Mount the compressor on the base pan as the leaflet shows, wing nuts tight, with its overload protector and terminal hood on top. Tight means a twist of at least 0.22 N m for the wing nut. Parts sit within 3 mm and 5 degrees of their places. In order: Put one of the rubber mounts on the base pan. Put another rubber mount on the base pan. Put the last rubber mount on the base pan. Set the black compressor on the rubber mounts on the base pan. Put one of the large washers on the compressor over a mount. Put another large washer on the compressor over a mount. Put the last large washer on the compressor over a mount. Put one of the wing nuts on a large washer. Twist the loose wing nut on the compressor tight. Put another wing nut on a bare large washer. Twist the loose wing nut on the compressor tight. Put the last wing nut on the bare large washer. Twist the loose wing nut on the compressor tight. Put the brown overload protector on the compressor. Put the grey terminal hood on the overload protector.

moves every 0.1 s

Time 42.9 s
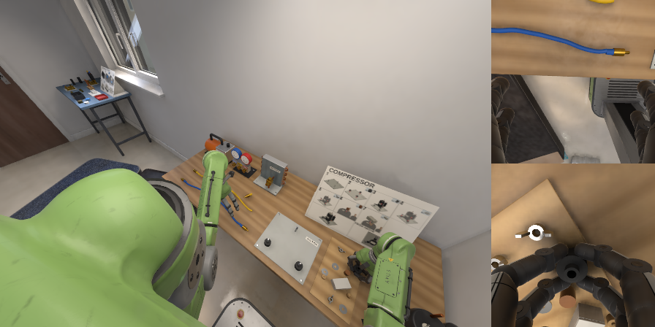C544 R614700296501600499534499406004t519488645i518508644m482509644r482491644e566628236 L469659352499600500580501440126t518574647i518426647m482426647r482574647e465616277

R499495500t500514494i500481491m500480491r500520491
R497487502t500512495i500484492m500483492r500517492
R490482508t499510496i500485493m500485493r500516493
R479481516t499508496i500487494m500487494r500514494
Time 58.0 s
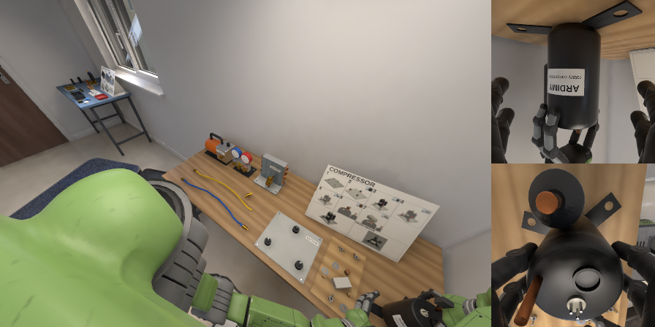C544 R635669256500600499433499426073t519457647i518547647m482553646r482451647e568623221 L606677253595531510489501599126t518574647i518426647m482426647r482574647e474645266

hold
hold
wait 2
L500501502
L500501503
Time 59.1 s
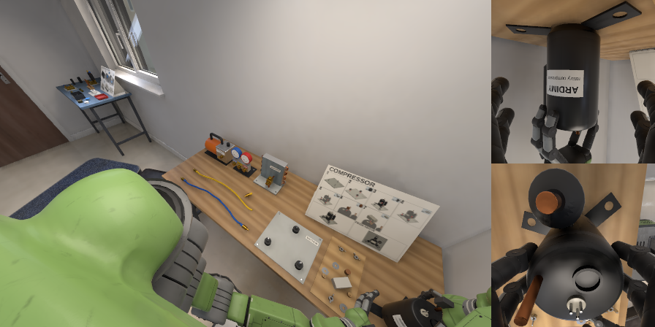C544 R635669256500600499433499426073t519457647i518547647m482553646r482451647e568623221 L607677253595531510489501599126t518574647i518426647m482426647r482574647e474645266

L510504498500495500500
L513504498500494500500
R501499502 L514504498500494500500
L516505499500494500500
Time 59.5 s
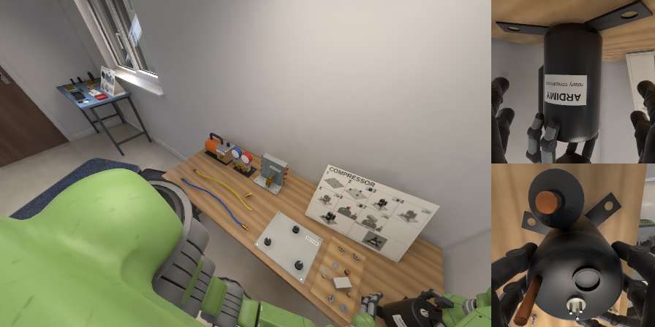C544 R634669256500600499433499426073t519457647i518547647m482553646r482450647e568623221 L613679252593530519480501598126t518574647i518426647m482426647r482574647e481645263

L519506500500494500500
L520507502500496500500
L520507503
L520508504499499501500
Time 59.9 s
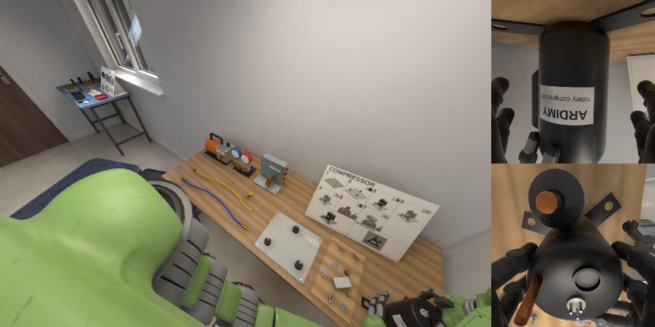C544 R634669256500600499433499426073t519457647i518547647m482553646r482450647e568623221 L622682253592530523475501597126t518574647i518426647m482426647r482574647e491643260

R501500501 L520507505
L518506505
L515505504
L512504504
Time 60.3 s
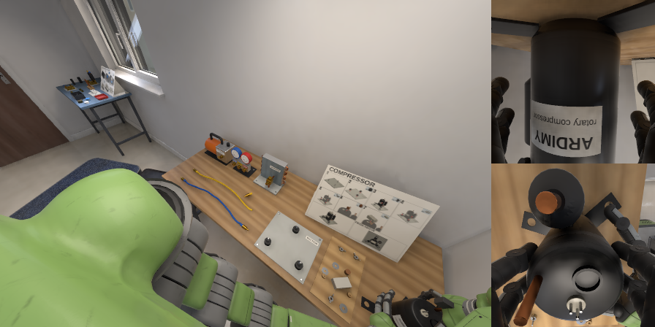C544 R634669256500600499433499426073t519457647i518546647m482553646r482450647e568623221 L629685255592531524475501597126t518574647i518426647m482426647r482574647e500640259

L510503504
L505502502
hold
hold
hold
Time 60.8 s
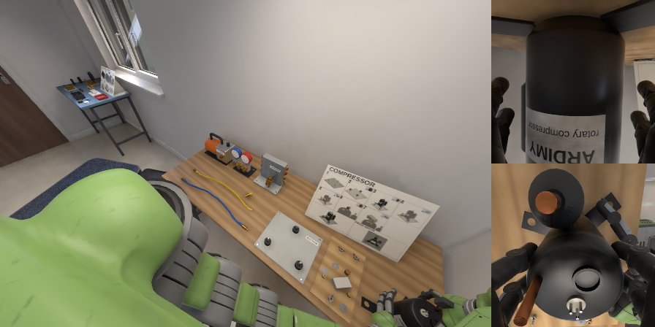C544 R634669256500600499433499426073t519457647i518546647m482553646r482450647e568623221 L631686256592531524475501597126t518574647i518426647m482426647r482574647e504638258

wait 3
L500500500
hold
hold
L499500500
hold
Lt500495500i500505500m500505500r500495500
hold
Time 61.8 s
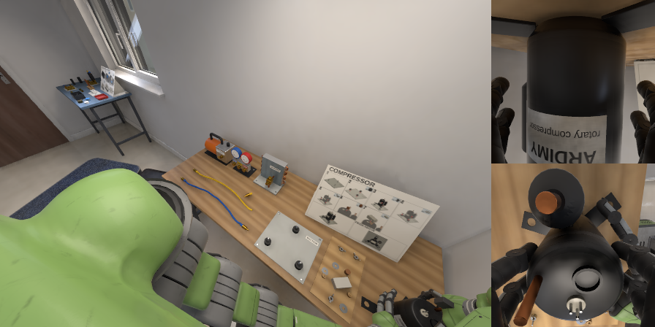C544 R634669256500600499433499426073t519457647i518546647m482553646r482450647e568623221 L631686255592531524475501597126t518573647i518427647m482427647r482573647e504638258

Lt500495500i500505500m500505500r500495500
Lt500497500i500504500m500504500r500496500
Lt500497500i500505500m500504500r500495500
Lt500497500i500504500m500504500r500496500
Lt500497500i500504500m500504500r500496500
Lt500497500i500504500m500504500r500496500
Lt500497500i500504500m500504500r500496500
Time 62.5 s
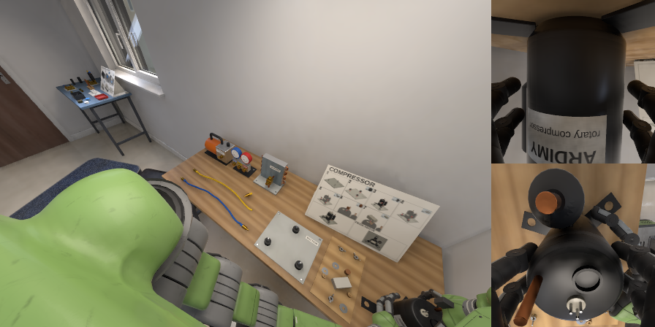C544 R634669256500600499433499426073t519457647i518546647m482553646r482450647e568623221 L631686255592531524475501597107t518563647i518439647m482439647r482561647e504638258

Lt500497500i500504500m500504500r500496500
Lt500497500i500504500m500504500r500496500
Lt500497500i500504500m500504500r500496500
Lt500497500i500504500m500504500r500496500
Lt500497500i500504500m500504500r500496500
Lt500497500i500504500m500504500r500496500
Ri501457490m501452491r501543492 Lt500496500i500504500m500504500r500501500
Ri501457490m501452490r501543491 Lt500496500i500504500m500504500r500501500
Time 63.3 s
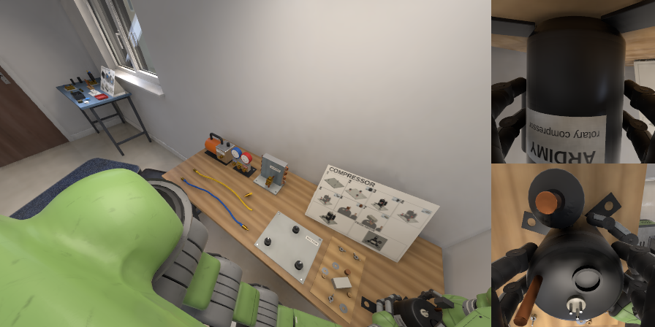C544 R634669256500600499433499426073t519457647i518546647m482553646r482450647e568623221 L631686255592531524475501597093t518556647i518447647m482447647r482556647e504638258

Ri501457490m501451491r501543492 Lt500498500i500499500m500504500
R500497500i501457490m501451491r501542492 L500496500t500496500i500507500m500506500r500493500
R499493500i501457490m501451491r501542492 L500491501t500484500i500524499m500523499r500475500
R499488501i501458490m501452490r501542491 L500486501t500472498i500540494m500539494r500460496
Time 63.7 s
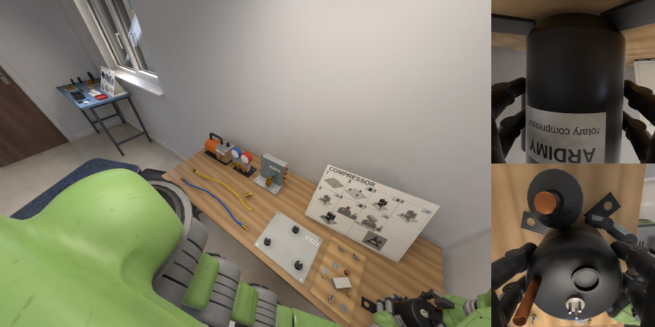C544 R633668256499600498433498426073t519456647i518546647m482552647r482450647e567622220 L631685255592532523475501597090t519554647i518448647m482449647r482554647e502638258

R499483501500498499500i501459490m501452490r501543491 L500481501t500469497i500545492m500545492r500456494
R499478501t499523496m500453490r500544492 L500476500i500546492
R498475501 L499471499i500545492m500544492r500457493
R496472500 L498468498
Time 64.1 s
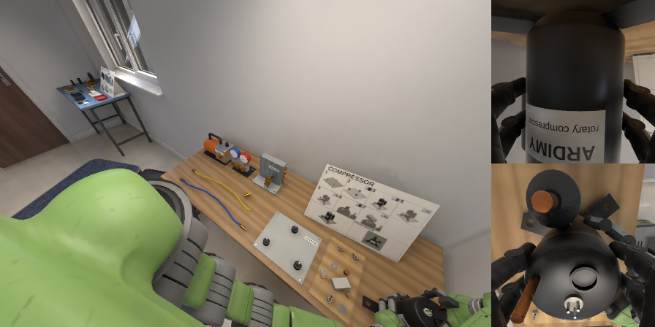C544 R632664255499600498434498425073t519455647i518544647m482550647r482448647e564620220 L629681255591534524474500597088t519553647i518449647m482449647r482552647e497639258

R494465499 L497468497i500544492
R495465499 L497468497
R497467500 L496465498500501497500
R496469504 L495469502
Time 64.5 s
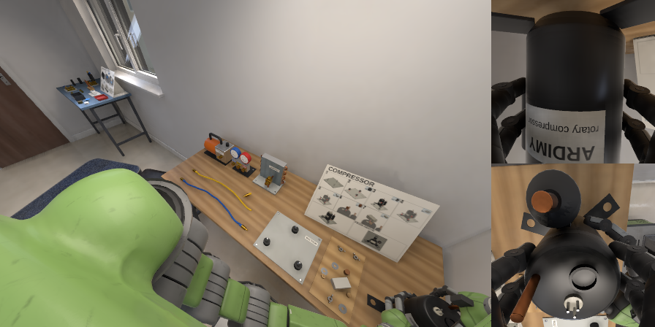C544 R632654256499600498434498425073t519455647i518544647m482550647r482448647e565614220 L629671256591533524475501597088t519553647i518449647m482450647r482553647e496639259

R492470508 L492470507500500497500
R485477514501498499500 L485476512500499497500
R479484519 L479484516500499498500
R477488521500497499500 L476488518500499498500
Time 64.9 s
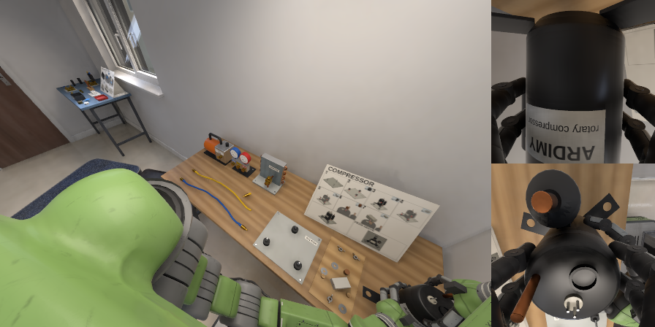C544 R626649262500600498435498424073t519455647i518544647m482550647r482448647e563610221 L623666262591533525473501596088t519553647i518449647m482450647r482553647e490640261

R478489521 L476489518500499497500
R479489521501498499500 L478490517500498497500
R479490521501497499500 L479491517
R478491521 L478491518500499497500
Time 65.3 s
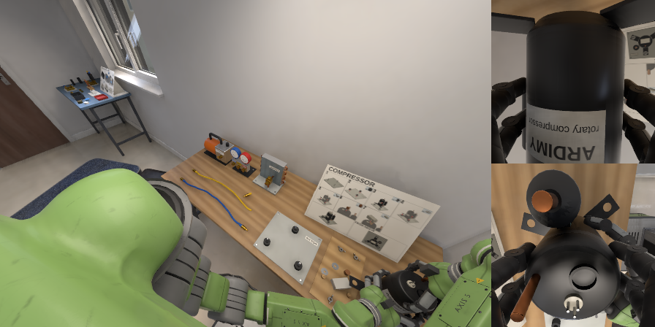C544 R618649271500600497437498422073t519455647i518544647m482550647r482448647e561610223 L615666270590533528470501595088t519553647i518449647m482450647r482553647e482642264

R477491522501498499500 L477491518500499497500
R477490522501498499500 L476491519501499497500
R478490521501497500500 L477491519501499497500
R478490521 L478490519501498498500
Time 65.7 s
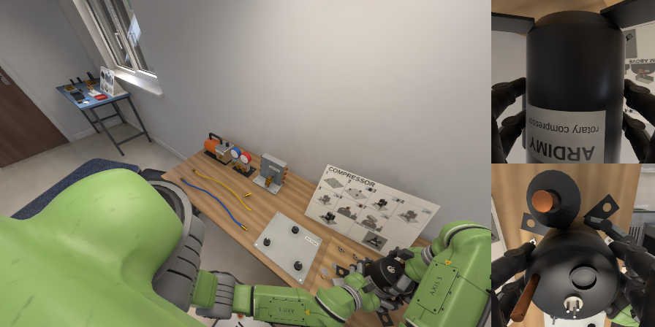C544 R610649280499600497439497421073t519455647i518544647m482550647r482448647e559611226 L607666279590533530468501595088t519553647i518449647m482450647r482553647e474643266

R478490520502498499500 L478490519
R477490520502498499500 L478491519500499497500
R477491520501498499500 L478492518500499497500
R478490520501497500500 L478492519501498497500
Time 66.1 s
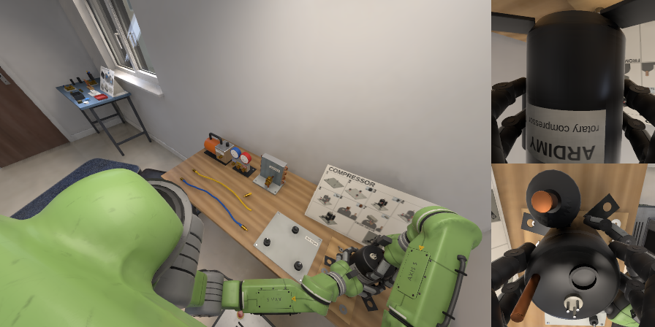C544 R602648289500600498441498419073t519455647i518544647m482550647r482448647e558611229 L599665288589533532466501594088t519553647i518449647m482450647r482553647e466643266

R479490519501497500500e499496510 L478492519
R480491518e498496510 L480492518500499498500
R481491517501498499500e498495510 L481493516500499498500
R483491514e498487509 L484493512500499498500e490505499
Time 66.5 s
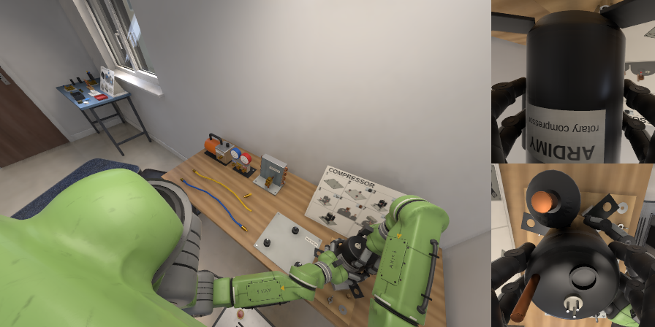C544 R595650297500600498443499418073t519455647i518544647m482550647r482448647e557612232 L592667297588532534463501593088t519553647i518449647m482450647r482553647e460643266

R486492511501498500500 L486493509500499498500
R490491506 L490492504
hold
hold
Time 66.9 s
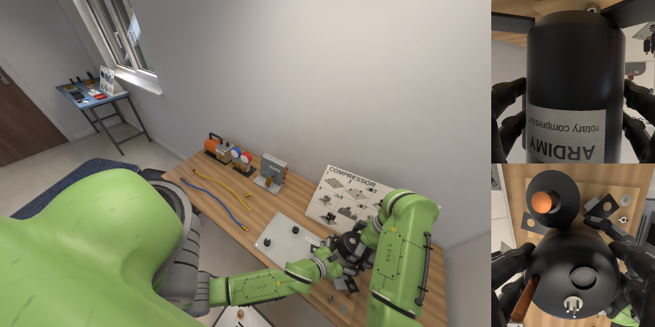C544 R592648300500600498444499417073t519455647i518544647m482550647r482448647e556609234 L589665299588532535462501593088t519553647i518449647m482450647r482553647e457643265

hold
hold
B498502505
B493509518
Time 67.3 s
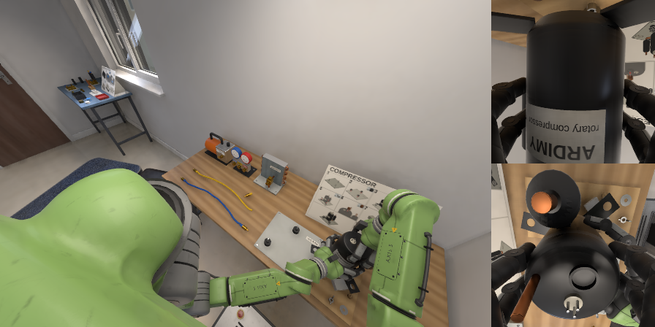C544 R592649300500600499444499417073t519455647i518544647m482550647r482448647e556609234 L589665299588533535462501593088t519553647i518449647m482450647r482553647e457643266

B486519536
B480527551
B476530558
B476530558
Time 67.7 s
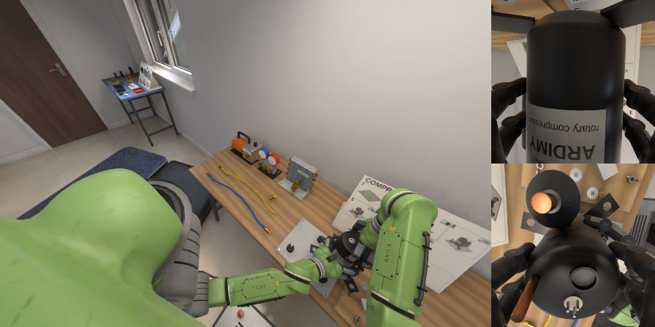C544 R591648300500600498444499417073t519455647i518544647m482550647r482448647e554609234 L588665299588533535462501593088t519553647i518449647m482450647r482553647e455643265

B480526549
B486518535
R507494495 B493507516
hold
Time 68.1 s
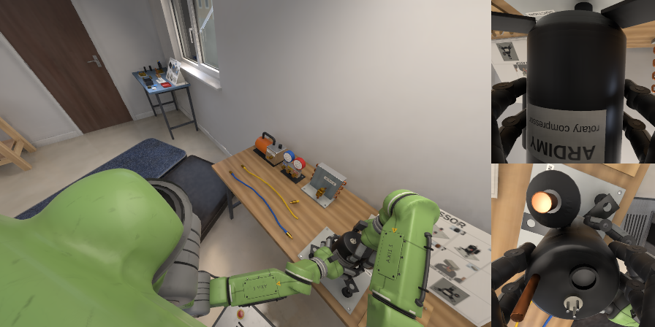C544 R594648299501600498444499417073t519455647i518544647m482550647r482448647e560609234 L591665299588532535462501593088t519554647i518449647m482450647r482553647e461644265

hold
hold
hold
hold
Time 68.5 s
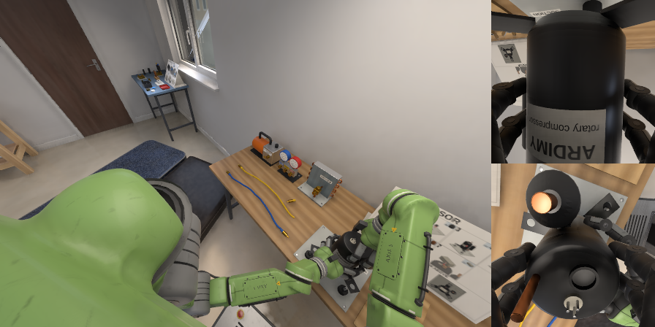C544 R592649300500600499444499417073t519455647i518544647m482550647r482448647e554609234 L589666299588533535462501593088t519553647i518449647m482450647r482553647e456643265

hold
hold
hold
hold
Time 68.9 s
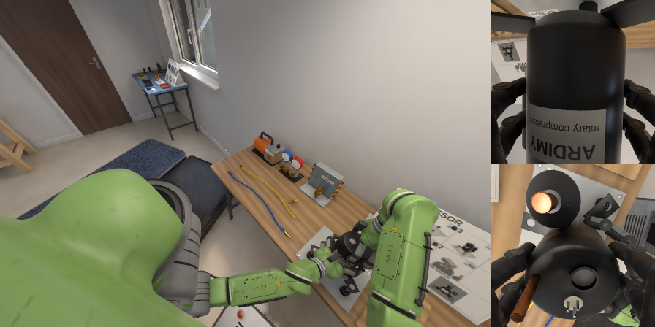C544 R593648300500600498444499417073t519455647i518544647m482550647r482448647e557609234 L590665299588532535462501593088t519553647i518449647m482450647r482553647e458643265

R500495495500500500500 L499498494500501500500
R498498493500501499500 L497501492
R496500495 L496502493
R495498498 L496500496500501498500
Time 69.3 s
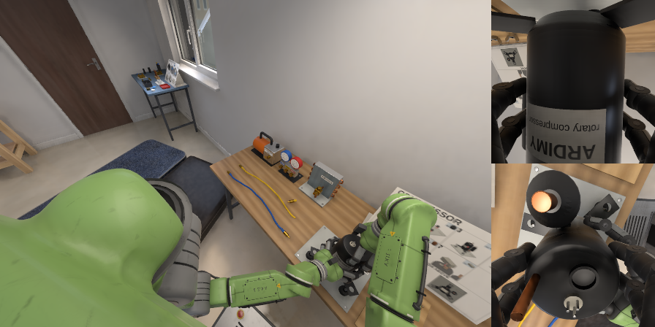C544 R593652298500600498443498418073t519455647i518544647m482550647r482448647e556611233 L590668298588534534463501593088t519553647i518449647m482450647r482553647e457644266

R496495499 L496497497
hold
hold
hold
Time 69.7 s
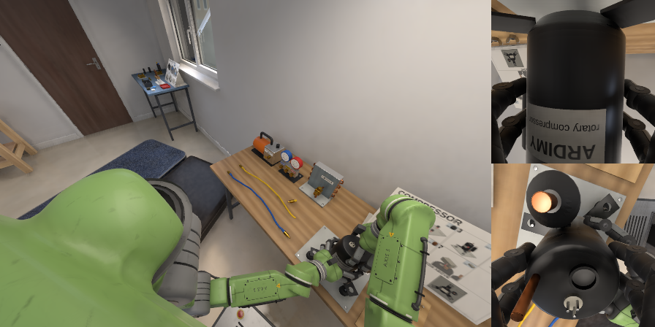C544 R593652298500600498443498418073t519455647i518544647m482550647r482448647e556612233 L590669297588534534463501593088t519553647i518449647m482450647r482553647e457644265

R495494500 L495496499
R493497502501500499500 L492500501501501497500
R493501502e499503501 L492503501
R496502500e500498501 L495503499
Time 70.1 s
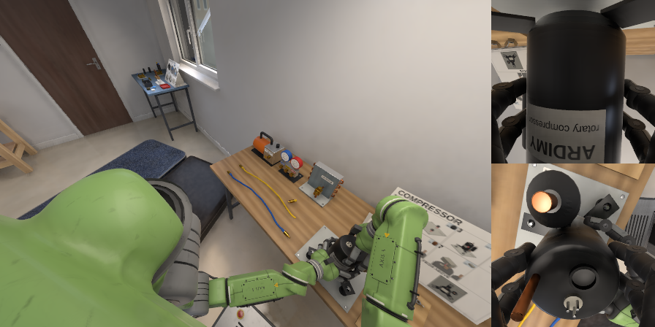C544 R592655299501600498443499418073t519455647i518544647m482550647r482448647e555613233 L589672299588533534464501593088t519553647i518449647m482450647r482553647e456644265

R498501499 L496503498
R498500498 L497502497
hold
hold
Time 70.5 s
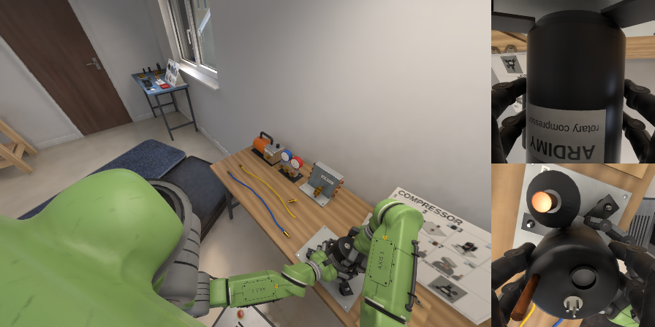C544 R591658299500600498443499418073t519455647i518544647m482550647r482448647e555614232 L589675299588533534464501593088t519553647i518449647m482450647r482553647e456645265

L496492497
R497491499
R497492499 L496494497
R497493498 L496496496500500498500
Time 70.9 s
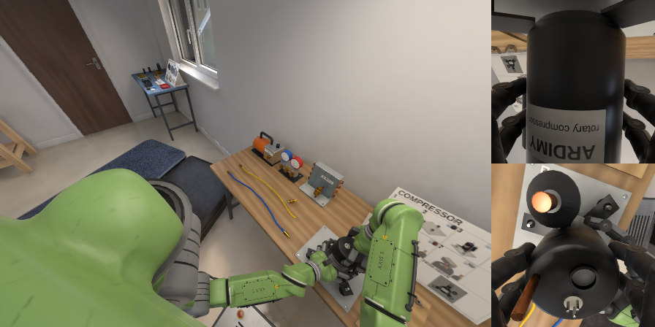C544 R592658299501600498443499418073t519455647i518544647m482550647r482448647e555614232 L589675298588533534464501593088t519553647i518449647m482450647r482553647e457645265

R496495498500499498500 L496497496500500497500
R496494499 L496497497
R497492501 L496496499
R496493501 L495495500
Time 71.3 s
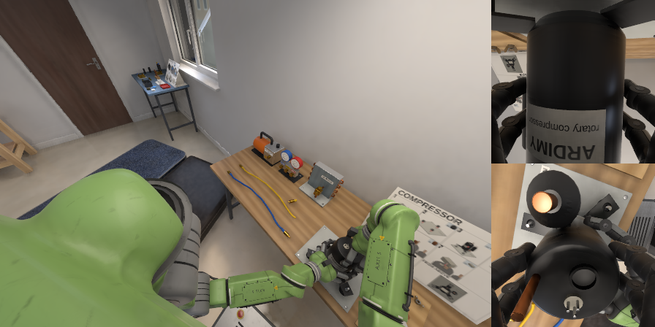C544 R591659299502600498443499418073t519455647i518544647m482550647r482448647e555615232 L589676299589531534463502593088t519553647i518449647m482450647r482553647e457645266

R495493501 L494495499
R495493499 L494495497
R496491497501500499500 L496493495500500498500
R497491496 L497493495
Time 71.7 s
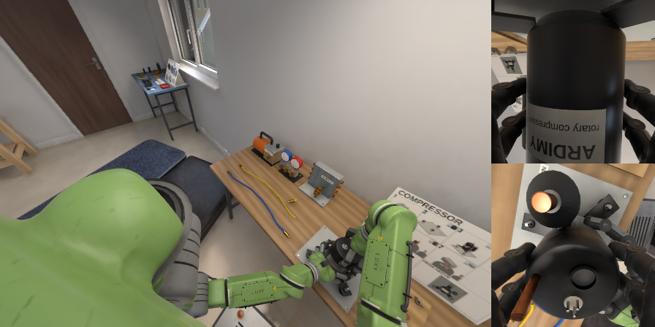C544 R590660299502600498443499418073t519455647i518544647m482550647r482448647e554616231 L588677298588532534463502593088t519553647i518449647m482450647r482553647e456645265

R499491497 L499493495
L500494497
R499492500 L500494499
R497491501 L497494500
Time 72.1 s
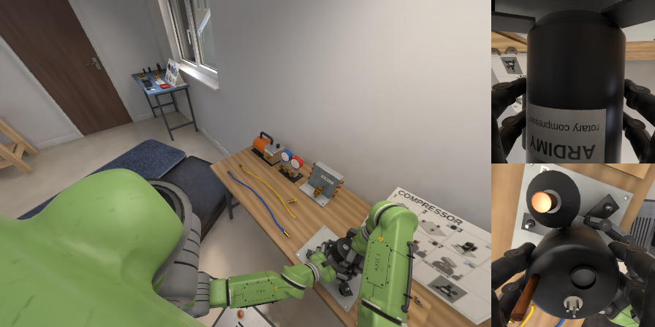C544 R591660299502600498443499418072t519455647i518544647m482550647r482448647e554616232 L589677298588532534463502593088t519553647i518449647m482450647r482553647e457645265

R495491501 L496494500
L495494498
R495491498 L496494496
R496490497 L497494496
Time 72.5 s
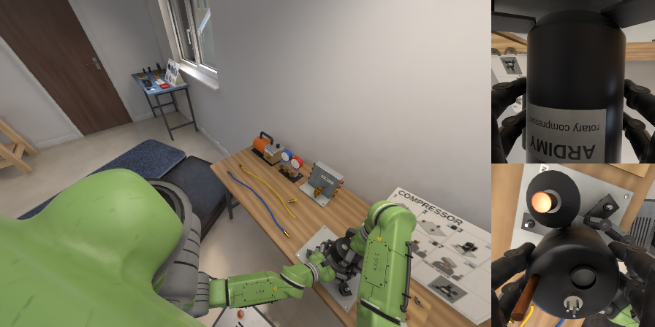C544 R591661299502600498443499418073t519455647i518544647m482550647r482448647e554616231 L588678298588532534463502593088t519554647i518449647m482450647r482553647e456645265

R497490498
hold
hold
R497492499 L498495498
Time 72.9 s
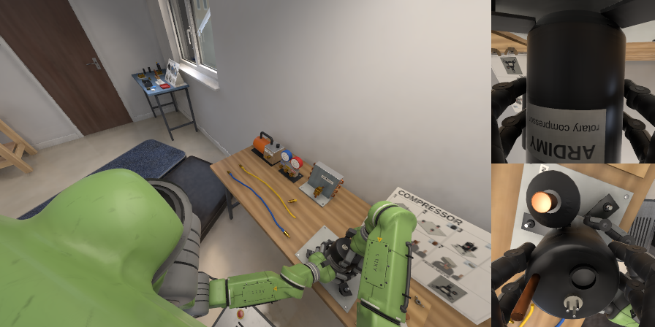C544 R591661299502600498443499418073t519455647i518544647m482550647r482448647e554616231 L588678298588532534463502593088t519553647i518449647m482450647r482553647e456645265

R497494499 L498497498
R497495499 L498498497
R496496499 L497499497
hold
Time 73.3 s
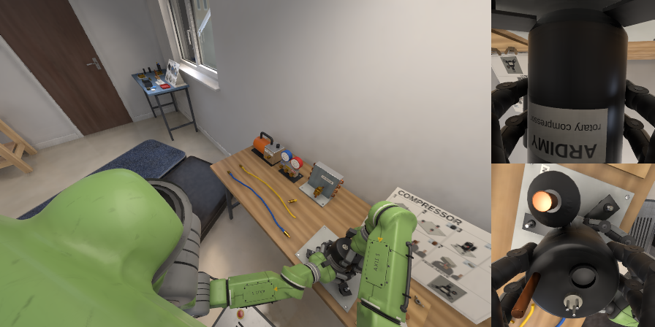C544 R591661299502600498443500418066t519458647i518540647m482547647r482451647e555617232 L589678299589531534463502593082t519552647i518454647m482454647r482551647e457645266

Rt499528493i500459487m500451486r500548487 L497501498t499466495i500544489m500543488r500453489
Rr500549487 Li500542490
Rt499526493i500462487m500450486r500550487 Li500541490
R493509501t499519496i500470492m500461492r500539493 L498508500t500472498i500532494m500532493r500462494
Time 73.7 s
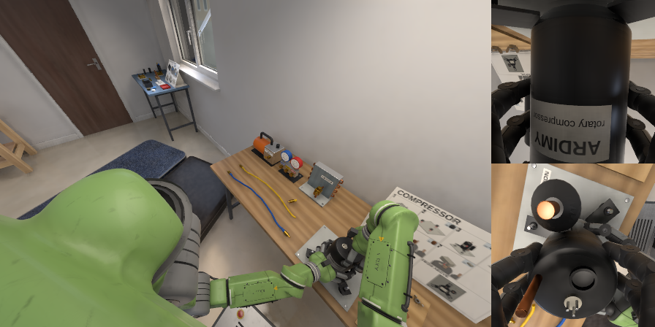C544 R593660300504600499443501418055t520465646i518536646m482549646r482450647e555616233 L589677299589530534464502593082t519554646i518456646m482457647r482554647e458645267

Rt500505500i500490499m500485500r500514500 Lt500490500i500511499m500511499r500487500
Rt499491501i500505501m500499501r500498501 Lt500499500i500498500m500497500r500500501
Rt499485501i500513501m500503500r500496500 Lt500499501i500492501m500491501r500502501
Rt499482500i500519500m500508500r500491500 Lt500501501i500484501m500483500r500506500
